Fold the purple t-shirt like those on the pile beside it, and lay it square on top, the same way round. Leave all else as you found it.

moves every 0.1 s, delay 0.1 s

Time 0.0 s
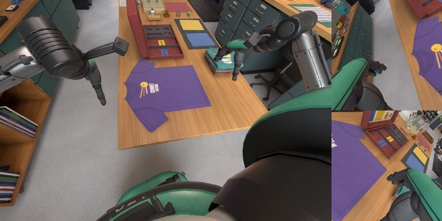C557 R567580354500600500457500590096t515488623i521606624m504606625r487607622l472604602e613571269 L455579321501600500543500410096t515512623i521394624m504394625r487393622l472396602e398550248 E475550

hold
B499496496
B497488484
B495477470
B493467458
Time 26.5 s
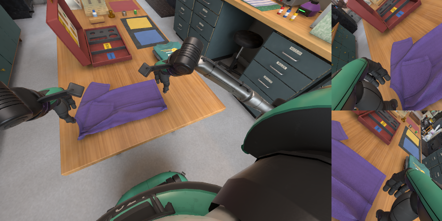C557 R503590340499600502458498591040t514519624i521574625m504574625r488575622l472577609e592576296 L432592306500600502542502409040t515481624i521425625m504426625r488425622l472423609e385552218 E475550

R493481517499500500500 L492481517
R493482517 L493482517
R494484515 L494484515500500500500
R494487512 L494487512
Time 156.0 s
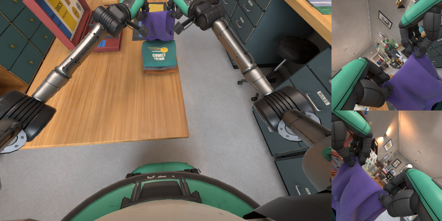C562 R508570402472572563454432557000t524549620i522563627m505554625r488550621l472552609e578572290 L481572399516572567465568436000t517453621i521437627m503442626r487450621l473448609e421568281 E496554

R502501484 L500500484e494509490
R501502485 L499501484
R501501485 L499501485
R501501486 L500501487
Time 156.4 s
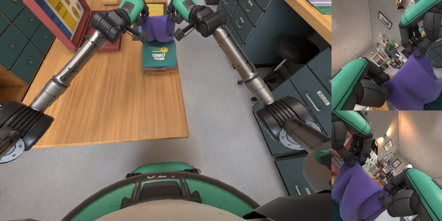C562 R508571395472572563454432557000t524549620i522563627m505554625r488550621l472552609e581576285 L482573392516572568465568436000t517453621i521437627m503442626r487450621l473448609e418572277 E496554

R501500489 L500500489
R501500492500499500500 L499500492
R501500495 L499500495
hold
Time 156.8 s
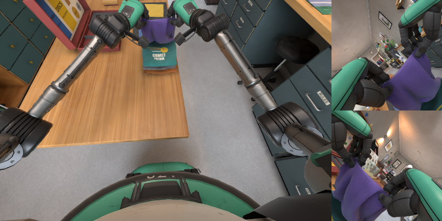C562 R508571391472572563454432557000t524549620i522563627m505554625r488550621l472552609e582579282 L482573388516572568465568436000t517453621i521437627m503442626r487450621l473448609e417574274 E496554

R501500499
L499499500
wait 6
R501501497 L499500497
R501502494 L499501494
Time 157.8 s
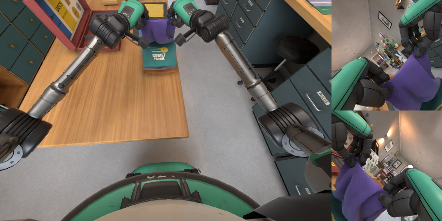C562 R508571390471572563454432557000t524549620i522563627m505554625r488550621l472552609e583579282 L482573388516572567465568436000t517453621i521437627m503442626r487450621l473448609e416575273 E496554

R501503490 L500503490
R501504487 L500504486501500500500
R501506484501500500500 L500506484
R501506483 L500506484
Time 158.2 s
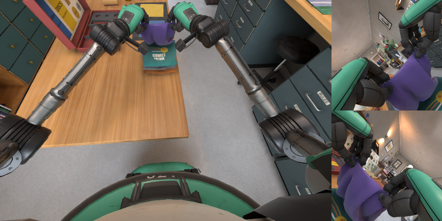C562 R509573385471572563454432557000t524549620i522563627m505554625r488550621l472552609e584581279 L482575383516572568465568436000t517453621i521437627m503442626r487450621l473448609e415577270 E496554

R501507484 L500507484501500500500
R500508486501500499500 L500508485
R500508487 L500508488501500500500
R500507489501500500500 L500507490
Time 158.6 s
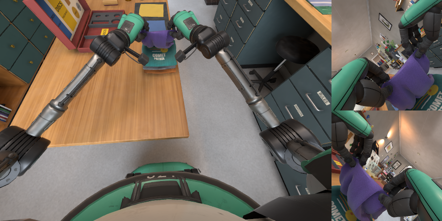C562 R509577379472571564454431556000t524549620i522563627m505554625r488550621l472552609e586585273 L482578376516571569465569437000t517453621i521437627m503442626r487450621l473448609e414581264 E496554

R501508490502500501500 L500508490502500500500t503471482i499530487m502514493
R500509490 L500509490t502477488i499525490m501512494
R500509490501500500500 L500509491501501500500t501481490i499524491m501511495
R500510491501500500500 L500509492501500501500t502477487i500526490m500512494
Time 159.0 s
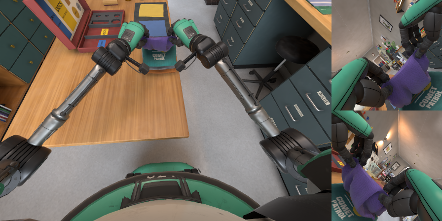C562 R509580375471570566454430555000t524549620i522563627m505554625r488550621l472552609e586588267 L482582372516569570465570438000t517453621i519437627m504442626r487450621l473448609e414584259 E496554

R500510492502500500500 L500510492502500501500t503472484i501528488m501513493
R501510492 L500510492t502473485i498527489
R501510492501500500500t496524486i498473488m500491495 L500510493t498480490i494522491m501510495
R500509493501501500500t495517492i498477492m500493497 L500509494501500500500t498488495i496518494m501507497r500501500
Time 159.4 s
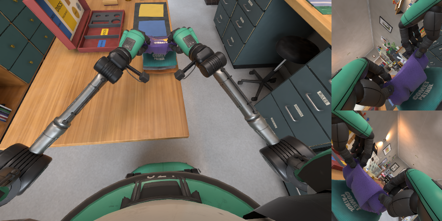C562 R510585371472568567455428553000t524549620i522563627m505554625r488550621l472552609e586590262 L482586369516568571464571440000t520453622i524438627m503443626r487450621l473448609e414587255 E496554

R500509494502501500500t494510496i499481494m500495498 L500510495502500500500t498487495
R500510495 L500510495t499485493i500520493m502508496
R500511495501500500500t495515493i499479492m500493497 L500511495502501500500t500480490i499522491m502509495
R501511495501500500500t496520490i499477491m500492496 L500511495t499481491i498522492m501509496
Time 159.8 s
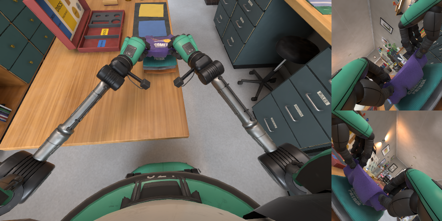C562 R510589369472567569455427552000t523547621i521562627m504555625r488550621l472552609e585593258 L482591367516567573464573441000t519454622i522438627m504443626r487451621l473448609e416589251 E496554

R501511495502500500500t495513494i500481493m500494497 L500511495501500500500t498484493i497520493m500508496
R500512495t495512495m501495497 L500511495501500500500t498487494i497519494
R500511496501500500500 L500511496502500500500
R501510496501500500500 L500510497t499486494l500501500
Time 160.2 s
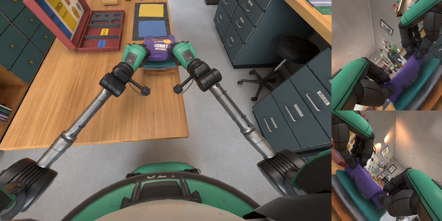C562 R510594367472565571455426551000t524547622i522562627m504554625r488550621l472552609e584594254 L482596365517565574463574443000t519454622i521438628m503443626r487451621l473448609e418592247 E496554

R501508497502500500500 L499509497501500500500
R500507498 L499507498i499519493m501508497
R500505498 L500505498t500481491i499521492m501509496
R501503499t495517492i498480493m500494497 L500503499501500500500t500477488i499524490m501510495
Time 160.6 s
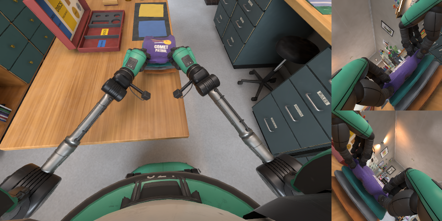C562 R510597366472564572455425549000t524546622i522561627m504554625r488550621l472552609e583596251 L482599364517564575464575444000t519455623i521438628m503444626r487451621l472449609e420594244 E496554

Rt494513494i498482494m500495498 Lt501473485i498526489m501511494
R500501500 Lt501470482i496528488m502512494
Lt501466479i494529487m502513493
Rt495516493i499481493m500495497r500499500 Lt501465478i495531486m502514493
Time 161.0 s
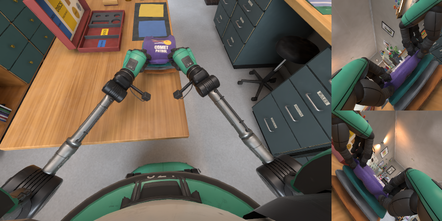C562 R510598366472564572455425549000t523546622i521561627m504554625r488550621l472552609e583596251 L482600364517563576464575445000t520454622i524438628m504444626r487451621l472449609e421594243 E496554

Rt496520490i499478491m500493496
Rt496524487i498476490m501492496
Rt497526485i497474489l500499500
Rt498530482i499472488m501491495
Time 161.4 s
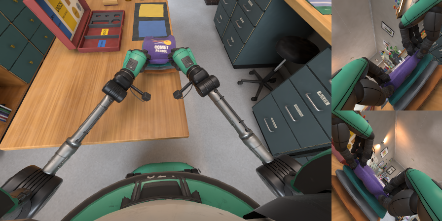C562 R510598366472564572455425549000t522547622i518561627m504553625r488549621l472552609e583596251 L482600364517563576463575445000t520453622i521438628m506444626r487451621l472449609e421594243 E496554

R501500500t499533479i501470487m500490495
Rt496529482i497472488m500492496
Rt496525486i498474489m501495497
Rt495522488i498475490m501497498
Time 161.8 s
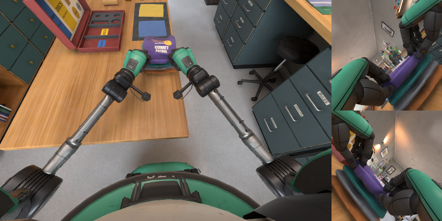C562 R510598366472564572455425549000t525548622i522562627m504549623r488549621l472551609e583596251 L482600364517563576463575445000t520453622i521438628m506444626r487451621l472449609e421594243 E496554

Rt493516492i497479492m500498499
Rt491513494i495481493m500499499
hold
Rt493514494
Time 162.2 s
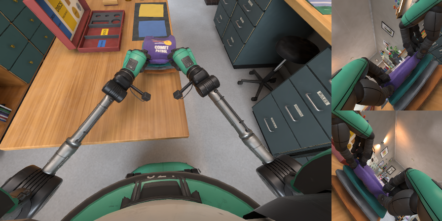C562 R510598366472564572455425549000t525547622i522561627m504550623r488549621l472551609e583596251 L482600364517563576463575445000t520453622i521438628m506444626r487451621l472449609e421594243 E496554

R500500499t494519490i498477491m500497498 L500501499
R500500498t495523487i497475490m500496498 L500501497
R501500497t495521489i497476491 L500500496
R500500495t492515493i493481493m500498499 L500500496
Rt492513494i490484494m500499500l500501500 Lt501470481i498529487m499512493l500499500
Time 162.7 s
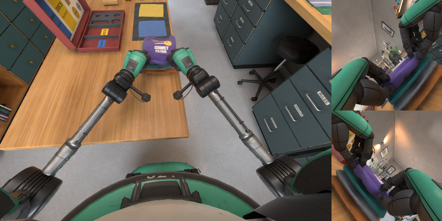C562 R510598365472564572455425549000t525546622i531559627m504549623r488549621l472551609e583596250 L482600363517563576464575445000t520453622i521438628m506444626r487451621l472449609e421595242 E496554

R499499499t493504498i494488495m500502501r500503500l500503500 L500499499t498485492i499520492m499508496r500497500l500497500
R500498501t494491501i498496497m500508502r500509500l500507500 L501498501t496506501i499507497m498499499r500491500l500492500
R499496502t494490502i498496498m500507502r500506500l500507500 L501497502t495510502i499505498r500494500
R499496503t494487502i498499499m500510502r500509500l500508500 L501496502t494513502i499502498m499495499r500491501l499492500
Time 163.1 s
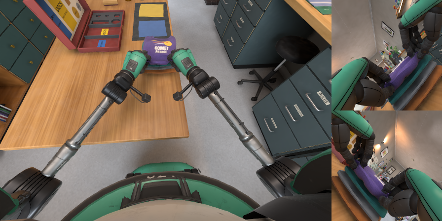C562 R510598364472564572455425549000t520544623i522560627m504551624r488552621l472554609e583596249 L483599362517563576464575445000t520456622i522438627m505444626r487448621l472446609e421595241 E496554

R498496502t496491501i499500499m500505501r500504500l500505500 L502496502t495510501i500501498m500497499r500496501l500495500
R497496502t498491500i500505499m500507500r500508500l500507500 L502496503t497510500i500497498m500495500r500494500l500494500
R497496502t500498500i500503500m500502500r500503500l500503500 L502496503t499503500i500498500m500498501r500498500l501497500
R499497502t501497500i500506501m500504500r500506500l500506500 L501497502t501504500i500493501m500495501r500494500l500494500
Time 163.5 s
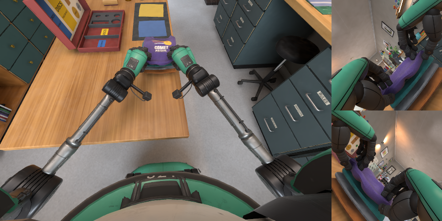C562 R509596365472564572455425549014t514531624i521559625m504561625r488560621l472562609e583596251 L483598363517564575464575445014t514470624i521441624m504439625r487440622l472437609e421594243 E496554

R499498501t501498500i500505501m500504500r500504500l500505500 L501498501t501502500m500496500r500495500l500495500
R500498500 L500498499
R501499498t501500500i501500500m500501500r500500501l501500500 L500499498t501499500i500499500m500499500r500499500l500499500
R502499495t500499500i500501500m500501500r500501500l500501500 L498500495t501500500i500499500m500499500r500499500l500499500
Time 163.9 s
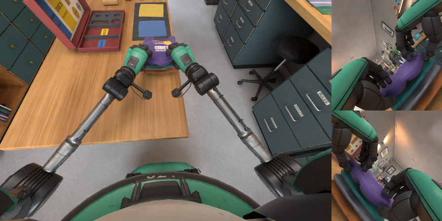C562 R509595366472564572455425549023t515528624i521566626m504566625r488566621l472568609e582596251 L484597364517563575463575445024t514473624i521434625m504434625r487434622l472431609e421594244 E496554

R503500492t500499500r500501500l500501500 L498499492
R504500490i500501500 L497499490
R504500488 L496500488t500501500
R505499488 L496500487m500499500
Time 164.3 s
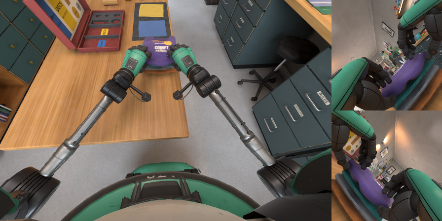C562 R510595363472564572455425549025t515527624i521567626m504567625r488567621l472569609e584596248 L483597361517563575464575445024t515473624i521433625m504434625r487433622l472431609e419594241 E496554

R505499488 L496500487
R506500488 L495499488
R506500489 L495500489t500501500i500499500r500499500l500499500
R506498491498500500500t500498500i500502500m500502500r500502500l500502500 L495499491498500500500t500502500i500498500m500499500r500498500l500498500
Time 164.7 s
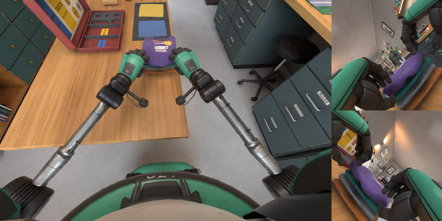C562 R513595358472564572456425549025t515527624i521567626m504567625r488567621l472569609e586596243 L481597355517563576464575445025t515473624i521433625m504433625r487433622l472431609e417594236 E496554

R506496492495500500500t500499500i500500499m500501500r500501500l501500500 L494496491494500500500t500501500i500499500r500499500l500499500e481489503
R507494492493500499500t500497500i500503500m500503500r500503500l500503500 L494493491492500500500t500503500i500497500m500497500r500497500l500498500e476485507
R507491492492500499500t500499500i500501500m500501500r500501500l500501500 L493490491492500499500t500501500i500499500m500499500r500499500l500499500e477485507
R508487492491500500500t500496500i500504500m500503500r500503500l500504500 L493488491492500499500t500503500i500497500m500497500r500497500l500497500e478484507
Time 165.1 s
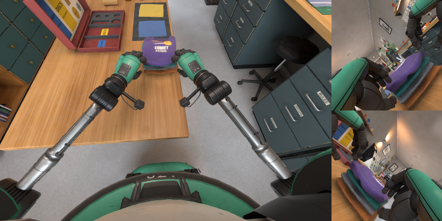C562 R515594353473568568455429554028t515526624i521568625m504568625r488569621l473570609e591594242 L478596351517569571464571440028t515475624i521432625m504431625r487431622l472429609e410591235 E496554

R508485492491500500500t500499500i500501500m500501500r500501500l500501500 L493486491492500500500t500501500i500499500m500499500r500499500l500499500
R508484493492500499500t500496500i500504500m500503500r500504500l500504500 L492485492492500500500t500503500i500497500m500497500r500497500l500497500
R508484495492500499500t500499500i500501500m500501500r500501500l500501500 L492484494492500499500t500501500i500499500m500499500r500499500l500499500
R508484496492501500500t500496500i500504500m500504500r500503500l500504500 L493484495492500499500t500504500i500497500m500497500r500497500l500496500
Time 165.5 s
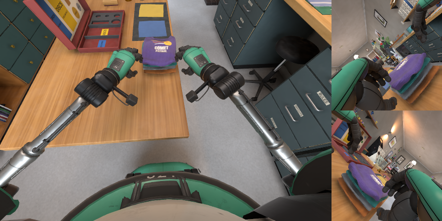C562 R519589350473577559454436562033t515523624i521571625m504571625r488571622l472573609e597590245 L475591347517576562464564432033t515477624i521429625m504429625r487428622l472427609e401584238 E496554

R508485498493501500500t500499500i499500500m500501500r499500500l500501500 L493485497492500500500t500501500i500499500m501500500r500499500l500499500
R507485500493502499500t500496500i500503500m500504500r500504500l500503500e508491515 L493486499492499500500t500504500i500497500m500496500r500496500l500496500
R507486501491504499500t501500500i500501500m500501500r500501500l501500500e503494518 L494486500492497500500t500501500i500499500m500499500r500499500l501500500
R506486502490506499500t501496500i500504500m500504500r500504500l500504500e496497519 L494486501491495500500t500504500i500496500m500496500r500496500l500496500
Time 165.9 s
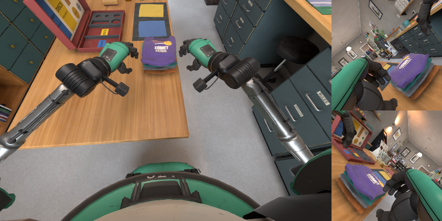C562 R522582348475583550455444570038t514520624i521573625m504574625r487574622l472576609e601587250 L472584345518583553465555424038t515480624i521427625m504427625r487426622l472424609e396577243 E496554

R506485502490506498500t500499500i500501500m501500500r501500500l500501500e493498520 L493485502490494500500t500501500i500499500m500499500r501500500l500499500
R506484502490507498500t500496500i500504500m500503500r500504500l500504500e492496522 L494484502490494500500t500504500i500496500m500496500r500496500l500496500
R506484502490507499500t500499500i500501500m500500499r500501500l500500499 L494484501489494500500t501500500i499500500m500499500r500500499l501500500
R506484502491507499500t500496500i500504500m500504500r500504500l500504500 L494484501490495500500t500504500i500496500m500496500r500496500l500496500
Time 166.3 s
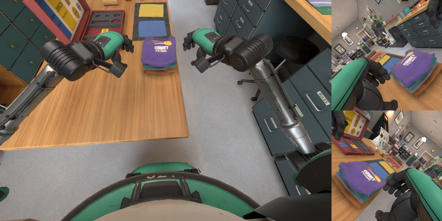C562 R525576348481590539461457581044t515518624i521576625m504576625r488576622l473579609e598585259 L469578345514590541472544415044t515483624i521424625m504424625r488423622l472421609e396574250 E496554

R506485502491506498500t500499500i500499500m500501500r500501500l500501500 L494485501491495501500t500501500i500499500m500501500r500499500l499500500
R505486502491506498500t500496500i500504500m500504500r500504500l500504500 L495486502491495501500t500504500i500496500m500496500r500496500l500496500
R505487502492505499500t500499500i500501500m500501500r500501500l501500500 L495487502491495500500t500501500i501500500m500500499r500499500l500499500
R504489501493504499500t500496500i500505500m500504500r500504500l500504500 L496489501493496500500t500504500i500496500m500496500r500496500l500496500
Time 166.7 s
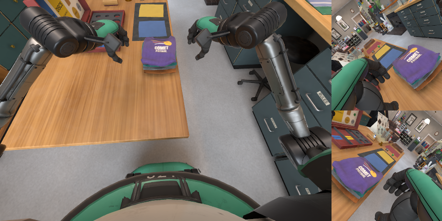C562 R528570349486595527468469590049t515515624i521578625m504579625r488580622l472582609e595583268 L467572345511595529479530407049t515485624i521421625m504421625r487420622l472419609e399572258 E496554

R504490501494504499500t500499500i500501500m500500501r499500500l500501500 L496490500495497500500t500501500i500499500m500499500r500500501l500499500
R503492501496503499500t500496500i500504500m500504500r500504500l500503500 L497492500496498500500t500504500i500496500m500496500r500496500l500496500
R502495500497502500500l500502500 L498495500497498500500i500497500m500497500
R501497500 L499497501
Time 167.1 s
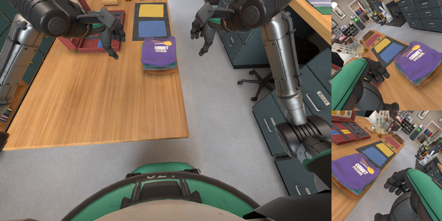C562 R530567349488597519473478594055t515512624i521582625m504582626r487582622l473584609e593580275 L465568345510597521483522404055t515488624i521418625m504418625r487418622l472415609e400570263 E496554

Rl500501500
hold
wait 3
R499500500
L499500499
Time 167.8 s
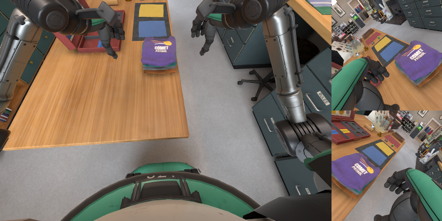C562 R530566349488598518474479594060t515510624i521584625m504584625r488585622l472587609e592579275 L465568345509598520484521403059t515490624i521416625m504416625r487415622l472413609e401569264 E496554

hold
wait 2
Lt507497501i500495500m500499500
Lt533480498i501481497m500489501r500495500
Lt552456485i503462488m500467500r499480499l498495498
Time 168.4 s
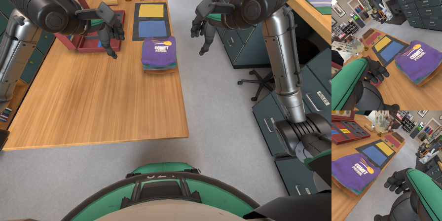C562 R529566349488598518474479594060t515510624i521584625m504584625r488585622l472587609e592579276 L464568345509598520485521403060t516490625i521415625m504416625r487415622l472413609e400569264 E496554

Lt548435467i504454478m500446488r497460491l492479489
Lt515428455i504462477m501446477r496455483l490471482
Lt489446463m501470483r497467483l491473480
Lt482471481i501492492m500489491r498484489l495486488
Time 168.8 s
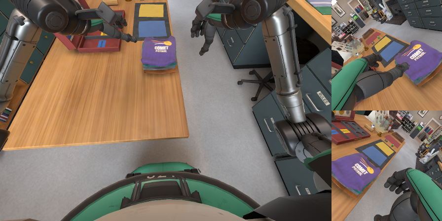C562 R529566349488598518474479594060t515510624i521584625m504584625r488585622l472587609e592579276 L464568345509598520485521403047t576426594i525366606m504362616r485377614l466394600e400569264 E496554

Lt488490494i501497496m500494494r499491491l498493493
Lt494496498i500500499r499493493l499497496
Rt507503501i500505500m500501500 Li500501500
Rt532519499i501519497m500511501r500505500l500501500 Lt497497498i501497496
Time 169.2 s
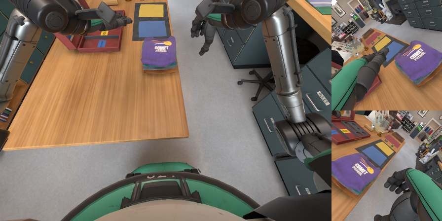C562 R529566349488598518474479594060t515510624i521584625m504584625r488585622l472587609e592579275 L464568345509598520485521403029t557397575i526360601m504348603r483357600l461378586e400569264 E496554

Rt552543486i503538488m500533500r499520499l497507498 Lt499499499
Rt548564467i505546478m500554488r497541491l493518492 Lt499500500i501495494
Rt517572455i504538477m500554477r496546483l489530481 Lt498500501
Rt488557461m500529483r497532483l491528479 Lt501501501
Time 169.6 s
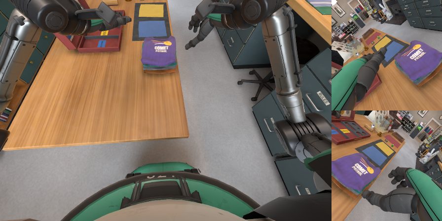C562 R529566349488598518474479594057t567548613i524621615m504618625r486606621l469595607e592579276 L464568345509598520484521403027t555395574i527360601m504347602r482355597l460378585e400569264 E496554

Rt484529479i501508492m500511491r498515489
Rt490509495i501503496m500506494r499509491 Li500501500
Rt494503500r499507493 Li500497496
L502501503
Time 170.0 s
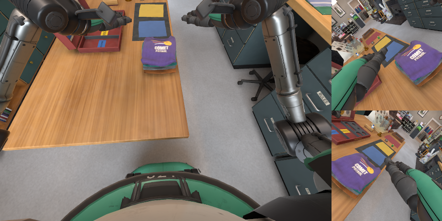C562 R529566349488598518474479594029t560602575i526642599m504650606r483640603l461622586e592579276 L464568345509598520484521403028t556396575i527360601m504347602r482355597l460378585e400569264 E496554

Rl500500499 L505503507501500500500
Rt499501499 L510507513503500501500
L515511520504500501500i500501500
Rt501500499 L520514525506500500500i500497496
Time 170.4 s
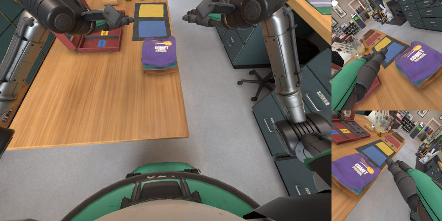C562 R529566349488598518474479594030t556603575i527643597m504653603r483644598l461622586e592579276 L467569348509597521484523404028t556396575i526359600m504347602r482355597l460378585e403570266 E496554

L523517529508501500500
Rt499500500 L524520531509501500500
Rt499500500 L524521532509500500500
L523522529510500501500
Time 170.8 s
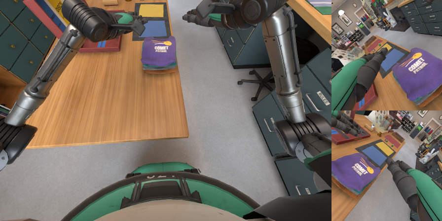C562 R529566349488598518474479594030t556604574i527643597m504653603r483644598l460622585e592579275 L476577361509595531484532407028t556396575i526359601m504347602r482355597l460378585e411574270 E496554

L522521526510501501500i500501500
L519522523508501500500i501497496
L517522521505500499500
L516523520503500499500
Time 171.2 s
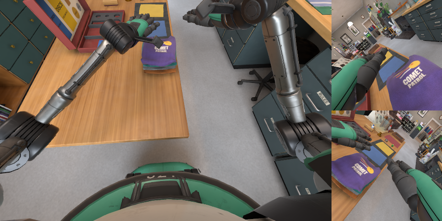C562 R529566349488598518474479594030t555604574i527643597m504653603r483644598l460622585e592579276 L485586374508590542483543411027t556396575i526361602m504347602r482355597l460378585e420578273 E496554

L515524519502501499500i500497496e516502507
L512524515502501500500i500501500e513502505
L508522511502501500500i500497496e511504501
L505520506502501499500e508504498
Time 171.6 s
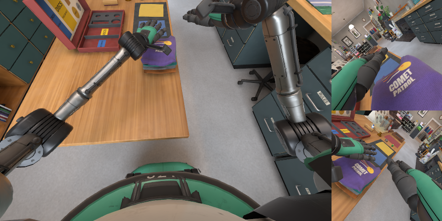C562 R529566349488598518474479594030t555604574i527643597m504653603r483644598l460622585e592579275 L491596382509589544482545413028t556396575i526360601m504347602r482355597l460378585e427579275 E496554

L502518502
L500515500
L500514499i500501500
L500512500i500497497
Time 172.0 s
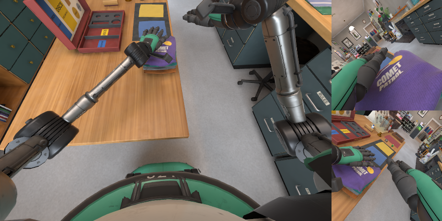C562 R529566349488598518474479594030t555604574i527643597m504653603r483644598l460622585e592579276 L493604384510588546482547414028t556396575i526359600m504347602r482355597l460378585e430581274 E496554

L500511500
L500509499
L500508499i500500499
L499508500i500500499
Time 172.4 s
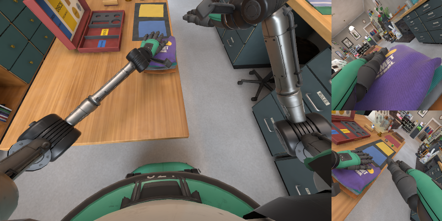C562 R529566349488598518474479594030t555604574i527643597m504653603r483644598l460622585e592579275 L493609383510588546482547414029t556396575i526357599m504347602r482355597l460378585e431582273 E496554

L499507500i500500499
L500506500i501497496
L500505500
L500504500
